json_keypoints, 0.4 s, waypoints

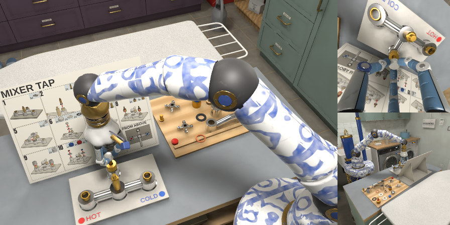R 437 427 117, 0 0 -100, 1 100 0, 20, tips 0 -17 146, 17 9 146, -16 9 146. Base. Camera -121 432 853, 64 -22 -73, -35 -94 -3
{"arm": {"points": [437.3, 427.2, 236.9, 436.9, 407.6, 116.8, 437.5, 447.3, 116.9], "thumb": [0.0, -16.6, 145.7], "index": [16.5, 9.1, 145.5], "middle": [-15.7, 8.7, 146.0]}, "base": [0.0, 0.0, 0.000]}

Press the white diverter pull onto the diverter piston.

{"arm": {"points": [436.5, 425.3, 236.9, 436.6, 413.3, 116.9, 436.4, 437.9, 116.9], "thumb": [0.0, -4.3, 139.6], "index": [-1.6, 0.1, 135.5], "middle": [2.6, -1.2, 134.9]}, "base": [-0.1, 0.1, 0.000]}
